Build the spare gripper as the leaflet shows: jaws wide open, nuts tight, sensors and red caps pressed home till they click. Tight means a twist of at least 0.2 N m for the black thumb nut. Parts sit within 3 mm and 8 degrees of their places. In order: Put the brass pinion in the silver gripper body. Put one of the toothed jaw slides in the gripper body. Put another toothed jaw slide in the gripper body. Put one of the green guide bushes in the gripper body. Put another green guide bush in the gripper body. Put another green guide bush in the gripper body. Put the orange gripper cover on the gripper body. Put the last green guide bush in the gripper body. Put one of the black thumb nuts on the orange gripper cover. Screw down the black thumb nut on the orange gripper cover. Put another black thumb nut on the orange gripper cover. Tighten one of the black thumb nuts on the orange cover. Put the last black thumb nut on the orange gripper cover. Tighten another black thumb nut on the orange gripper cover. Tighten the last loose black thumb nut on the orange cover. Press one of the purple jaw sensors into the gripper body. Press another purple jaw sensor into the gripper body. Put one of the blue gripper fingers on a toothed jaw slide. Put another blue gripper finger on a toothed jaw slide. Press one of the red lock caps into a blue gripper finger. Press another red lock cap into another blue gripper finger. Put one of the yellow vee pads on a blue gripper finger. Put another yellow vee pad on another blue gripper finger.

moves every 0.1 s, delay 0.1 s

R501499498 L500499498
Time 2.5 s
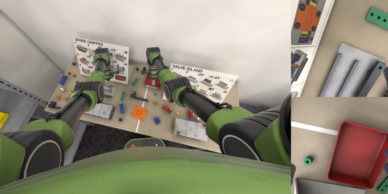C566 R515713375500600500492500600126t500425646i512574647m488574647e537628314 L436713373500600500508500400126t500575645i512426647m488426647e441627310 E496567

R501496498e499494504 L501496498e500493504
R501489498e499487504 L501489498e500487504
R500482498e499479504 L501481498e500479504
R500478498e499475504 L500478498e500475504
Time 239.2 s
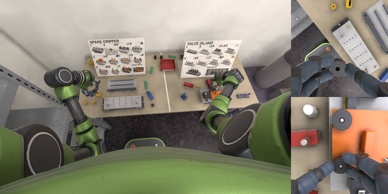C566 R630719365502599490517490402013t500484644i512512646m488515646e581645286 L430661330500600500560500580014t500516645i512485647m488485646e444654249 E496567

hold
R498498499500515500500
R499498499500530500500
R499498499500540500500
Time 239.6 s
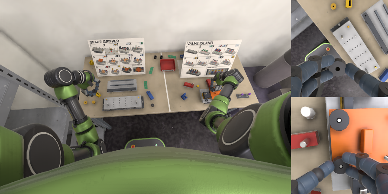C566 R630719365501599490508490401013t500484644i512512646m488515646e580645285 L430661330500600500560500580014t500516645i512485647m488485646e444654249 E496567

R499498499500541499500m500474487
R498498499500529499500
R497498500500516499500
R496498500i500483491m500472485
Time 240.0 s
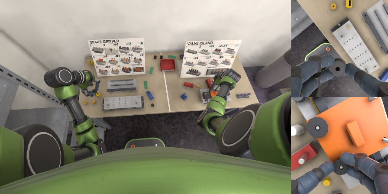C566 R631719365497600491466490406012t500484644i512509645m488517647e577646284 L430661330500600500560500580014t500516645i512485647m488485646e443654249 E496567

hold
R496498500499500500500
hold
hold
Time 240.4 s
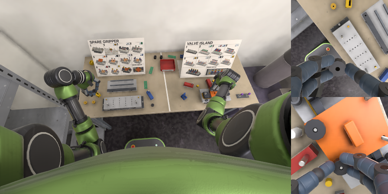C566 R631719365497600491465490407011t500485644i512509645m488517646e577646284 L430661330500600500560500580014t500516645i512485647m488485646e443654250 E496567

Rt500519492i500488495m500477490
Rt500506497i500496498m500492497
Rt500499500i500501500m500501500
Rt500498500i500502500m500502500
Rt500497500i500502499m500502500
Rt500496500i500503499m500503500
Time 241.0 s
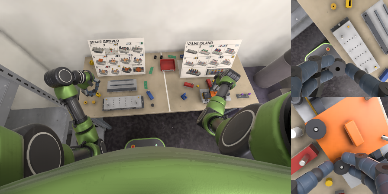C566 R631719365497600491465490407017t500482644i512512646m488520647e577646284 L430661330500600500560500580014t500516645i512485647m488485646e443654250 E496567

Rt500493501i500511500m500505500
Rt500495501i500514500
Ri500514501m500502500
Rt500498501i500508501
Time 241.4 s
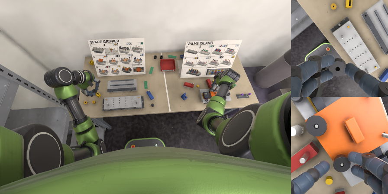C566 R630718365496600491465490407030t500476645i512523646m488525647e578646284 L430661330500600500560500580014t500516645i512485647m488485646e444654249 E496567

R499498498i500501501
R500488498500499500500i500497501
R499478498500496500500i500497500
R492471496501483502500i500498500
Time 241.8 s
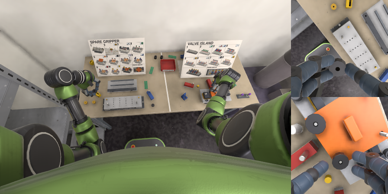C566 R630716365497599490466490407033t500475645i512526647m488525647e577646284 L430661330500600500560500580014t500516645i512485647m488485646e444654249 E496567

R483470494501468503500t500499500
R473476492502457504500
R466483491503452504500
R462490490503451504500
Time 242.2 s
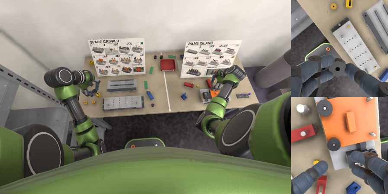C566 R624707363497600491503491400033t500474645i512525647m488525647e576648281 L430661330500600500560500580014t500516645i512485647m488485646e444654249 E496567

R460494490503451504500i500501500m500501500
R460497490502451505500
R459499489502451504500
R460499489505452502500
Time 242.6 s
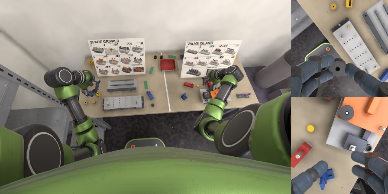C566 R611705360498600492558495419034t500474645i512525647m488525647e574649278 L430661330500600500560500580014t500516645i512485647m488485646e444654249 E496567

R460500489508452500500t500499500
R461500488512454497500
R462499488515455494500
R463500487518457491500
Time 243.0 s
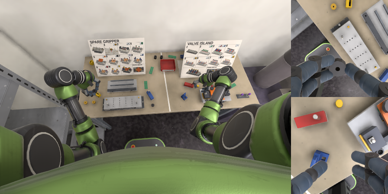C566 R597706356502600503593499463035t500473646i512526647m488526647e569651275 L430661330500600500560500580014t500516645i512485647m488485646e444654249 E496567

R463500488519458488500t500499500i500501500m500501500
R463500488519458487500
R463500488517457486500
R463500488514456485500
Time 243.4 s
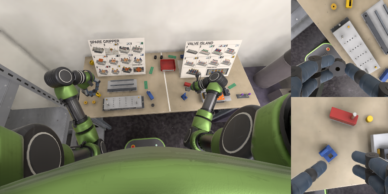C566 R585705353508595529598488513037t500473646i512526647m488526647e561654263 L430661330500600500560500580014t500516645i512485647m488485646e444654250 E496567

R462500488511456484500i500501500
R462500488508456483500
R461500488507456482500t500499500m500501500
R461500489505455482500
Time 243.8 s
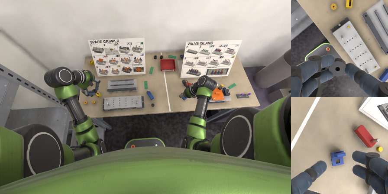C566 R572706350506589545574465557037t500472646i512527647m488526647e556654253 L430661330500600500560500580014t500516645i512485647m488485646e444654250 E496567

R460500489504455482500i500501500
R460500489502456482500
R460499489502456481500
R460499489502456481500
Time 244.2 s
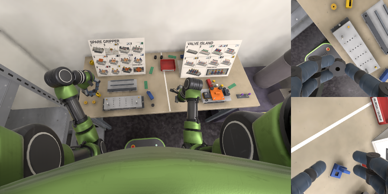C566 R557706346500586551525450583039t500472646i512528647m488527647e556654247 L430661330500600500560500580014t500516645i512485647m488485646e444654250 E496567

R460499489502456481500
R460499489501456482500
R460500488501456482500
R461500489500455481500
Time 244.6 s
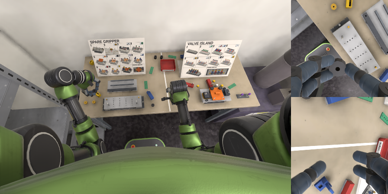C566 R543705343492586551468450580039t500472646i512528647m488527647e558654244 L430661330500600500560500580014t500516645i512485647m488485646e444654250 E496567

R461501489500455481500
R461503490499455482500
R462507490497456482500
R466512492492458482500
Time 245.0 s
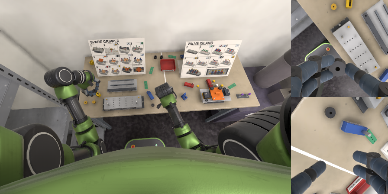C566 R529706339485589544421463549039t500472646i512528647m488527647e560654245 L430661330500600500560500580014t500516645i512485647m488485646e444654250 E496567

R471516494486460482500
R477521497481462482500
R483525498478463482500
R489529499479465484500
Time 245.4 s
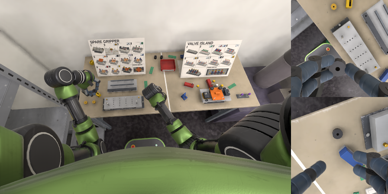C566 R519714337492598517400491503039t500472646i512528647m488527647e554654256 L430661330500600500560500580014t500516645i512485647m488485646e444654250 E496567

R494530499483469488500
R498522498489479493500
R500511498
hold
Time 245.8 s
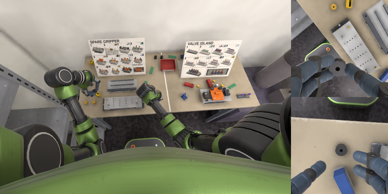C566 R518722336500600500403500476039t500472646i512528647m488527647e550654262 L430661330500600500560500580014t500516645i512485647m488485646e445654249 E496567

hold
hold
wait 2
R501500500
hold
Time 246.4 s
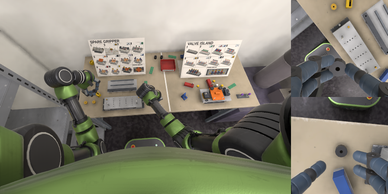C566 R517723336501600500403500475039t500472646i512528647m488527647e550654262 L430661330500600500560500580014t500516645i512485647m488485646e445654249 E496567

hold
R501500499
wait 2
R500511499
R499522498
R499531498500499501500
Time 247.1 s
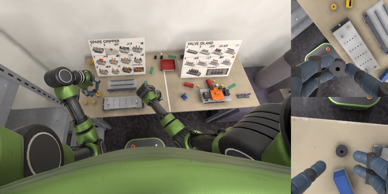C566 R518724336501600500403500475039t500472646i512528647m488527647e550654263 L430661330500600500560500580014t500516645i512485647m488485646e444654250 E496567

R500533499
R501526499
R501517499
R501509499
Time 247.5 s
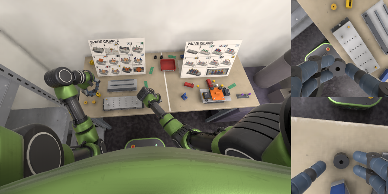C566 R517735336500600499403500474039t500472646i512528647m488527647e548653265 L430661330500600500560500580014t500516645i512485647m488485646e444654249 E496567

R500505499
hold
hold
hold
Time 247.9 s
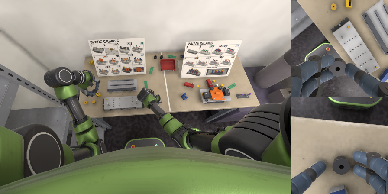C566 R517737336500600500403500474039t500472646i512528647m488527647e548653265 L430661330500600500560500580014t500516645i512485647m488485646e445654250 E496567

Rt500505500i500495500m500494500
hold
Rt500505500i500495500m500494500
Rt500505500i500495500m500494500
Rt500505500i500495500m500494500
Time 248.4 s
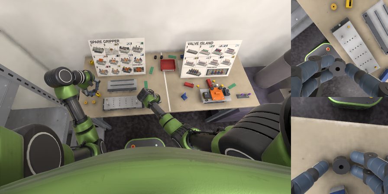C566 R517737336500600500403500474030t500476646i512524647m488522647e548653265 L430661330500600500560500580014t500516645i512485647m488485646e445654249 E496567

Rt500505500i500495500m500494500
Rt500505500i500495500m500494500
Rt500505500i500495500m500494500
Rt500500499i500495500m500498499
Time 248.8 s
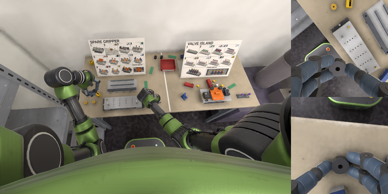C566 R517737336500600500403500474019t500481646i512518647m488516647e548653265 L430661330500600500560500580014t500516645i512485647m488485646e444654250 E496567

Rt500504498i500497499m500496498
Rt500511496i500493497m500491496
Rt500518493i500489495m500487495
Rt500518493i500488495m500486495
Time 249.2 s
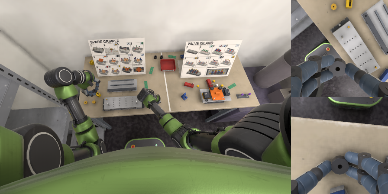C566 R517737336500600500403500474016t500482645i512516647m488515647e548653265 L430661330500600500560500580014t500516645i512485647m488485646e444654250 E496567

hold
Ri500487495m500485494
hold
hold
R501484499
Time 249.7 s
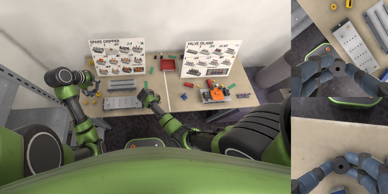C566 R517737336500600500403500474014t500484645i512516646m488514647e548653265 L430661330500600500560500580014t500516645i512485647m488485646e444654250 E496567

R501467499
R502445500500498500500
R506432500500497500500
R522431501500495500500
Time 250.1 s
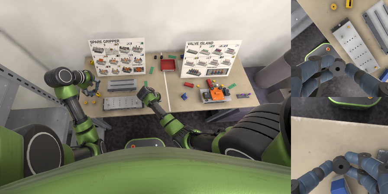C566 R517728336500600500404500473014t500484645i512516646m488514647e549653263 L430661330500600500560500580014t500516645i512485647m488485646e445654249 E496567

R540439501499495500500
R560458503499495500500
R573477504499495500500
R581491505500495500500
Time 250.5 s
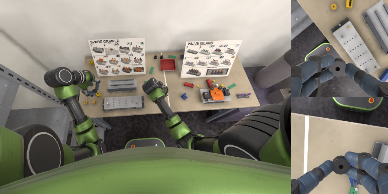C566 R532705338499600499405499467014t500484645i512516646m488514647e556654254 L430661330500600500560500580014t500516645i512485647m488485646e445654250 E496567

R584497505500495500500
R584499505500495500500
R584500505500495499500
R583500505501495499500
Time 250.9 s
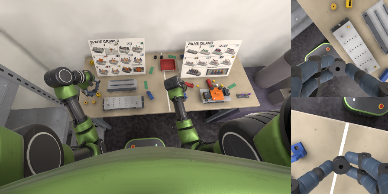C566 R560704340497600498408497462014t500484645i512516646m488514647e557654249 L430661330500600500560500580014t500516645i512485647m488485646e444654250 E496567

R583500505501494499500
R584500505501494499500
R584500505501495499500
R584500505500495499500
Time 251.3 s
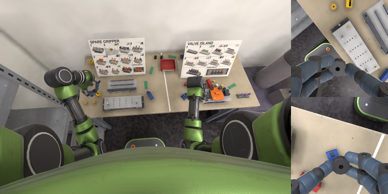C566 R589704342497600498411497455014t500484645i512516646m488514647e556654252 L430661330500600500560500580014t500516645i512485647m488485646e444654250 E496567

R584500505500495499500
R584500505500495499500
R584500505501495500500
R584501505501495500500
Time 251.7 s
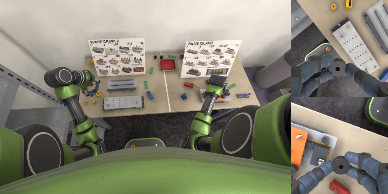C566 R618704344497600498413496450014t500484645i512516646m488514647e563653263 L430661330500600500560500580014t500516645i512485647m488485646e444654250 E496567

R582504505501495499500
R568515504500495499500
R550524502
R528521500
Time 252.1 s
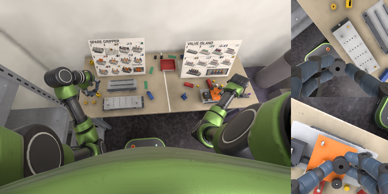C566 R641706346496600498416496446014t500484645i512516646m488514647e573651272 L430661330500600500560500580014t500516645i512485647m488485646e444654249 E496567

R512511499501499499500
R502503499
hold
hold
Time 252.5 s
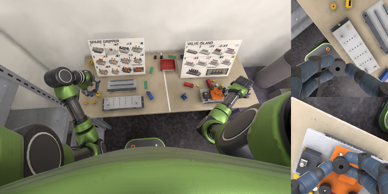C566 R649712346497600498417496444014t500484645i512516646m488514647e577649275 L430661330500600500560500580014t500516645i512485647m488485646e444654249 E496567

hold
hold
R499505499499501501500
R498510498498501502500
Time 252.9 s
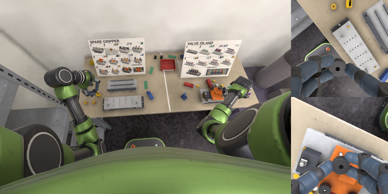C566 R649712347497600498417496444014t500484645i512516646m488514647e577649275 L430661330500600500560500580014t500516645i512485647m488485646e444654249 E496567

R498510499
R499507499t500515494
R499505499
R499505499
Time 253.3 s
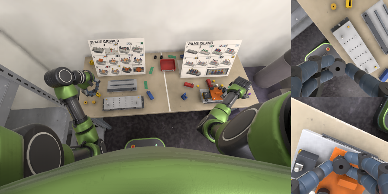C566 R648716346495600496417494445014t500484645i512516646m488514647e578649276 L430661330500600500560500580014t500516645i512485647m488485646e444654249 E496567

R500504499
hold
hold
hold
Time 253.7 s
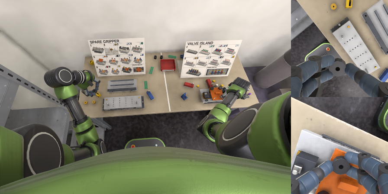C566 R648717347495600496417494445014t500484645i512516646m488514647e578649276 L430661330500600500560500580014t500516645i512485647m488485646e444654249 E496567

hold
hold
R499499498
R498498498
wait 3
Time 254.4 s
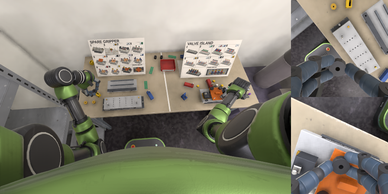C566 R648717346495600496417494445014t500484645i512516646m488514647e578649276 L430661330500600500560500580014t500516645i512485647m488485646e444654249 E496567

R499502499
R499505499
R499506499
R499504499500501501500
R499501499499503503500
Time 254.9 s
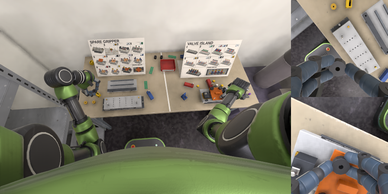C566 R648719346495600496417494445014t500484645i512516646m488514647e578649276 L430661330500600500560500580014t500516645i512485647m488485646e444654249 E496567

R500498498498509504500
R499498498499525504500
R499498497499543502500
R499498497500557501500
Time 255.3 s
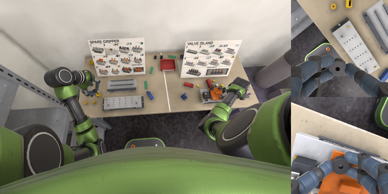C566 R648719346491599496411490455014t500484645i512515646m488514647e579648278 L430661330500600500560500580014t500516645i512485647m488485646e444654249 E496567

R498498497500565500500
R498498497500569500500
R498498497499570500500
R498498497499570500500
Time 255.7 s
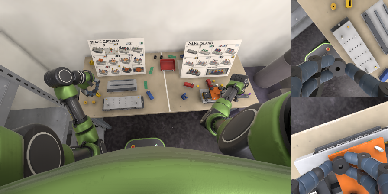C566 R648719346489599504404489525014t500483645i512515646m488514647e582645283 L430661330500600500560500580014t500516645i512485647m488485646e444654249 E496567

R497498497499570500500
R497497498499570500500
R497497498499570501500
R497497499499569501500
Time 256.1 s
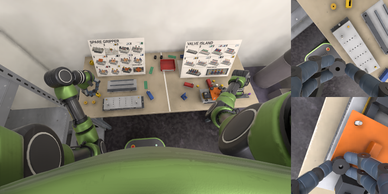C566 R648719346496599510455489589014t500483645i512515646m488514647e588640291 L430661330500600500560500580014t500516645i512485647m488485646e444654249 E496567

R497497499500569501500
R497497499500569501500
R497497500500569501500
R497498500500569501500
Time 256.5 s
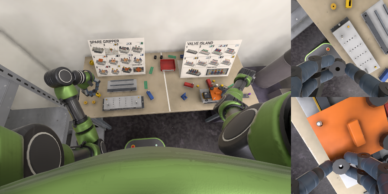C566 R647719345505599510536489593014t500484645i512515646m488514647e595634296 L430661330500600500560500580014t500516645i512485647m488485646e444654249 E496567

R498498500500569501500
R498497501501569500500
R499497501501569500500
R499498501501569500500
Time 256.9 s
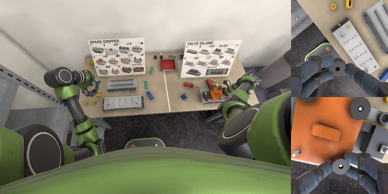C566 R647719346511599503593489536014t500483645i512515646m488514647e598634293 L430661330500600500560500580014t500516645i512485647m488485646e444654249 E496567

R499498501501569500500
R500498501501569500500
R500498500501569500500
R500498500501569500500
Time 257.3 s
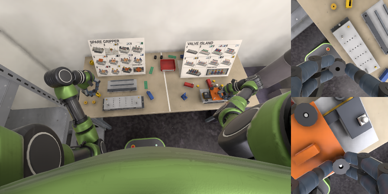C566 R647719346510599494589489455014t500484645i512515646m488514647e594639286 L430661330500600500560500580014t500516645i512485647m488485646e444654249 E496567

R501498500501569500500
R501498499501569499500
R501498499501569499500
R500498498501568499500
